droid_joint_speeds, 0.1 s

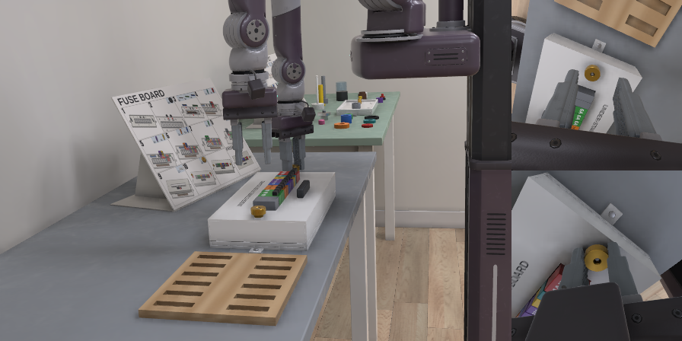R joints -43 52 26 101 9 1 74, 298 38 80, 0 0 -100, -64 -76 0, 26. L joints 43 53 -13 135 2 5 -123, 292 407 181, 0 0 -100, 98 21 0, 40. Torso joints 855. Base. Camera -21 1541 427, 26 -94 -22, -97 -25 -6

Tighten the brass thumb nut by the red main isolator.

[0.01, 0.11, -0.20, 0.10, 0.71, 0.00, 0.75, 0.79, 0.00, 0.01, 0.00, -0.01, -0.01, 0.01, 0.01, 0.57, 0.000, 0.000, 0.000, 0.00]
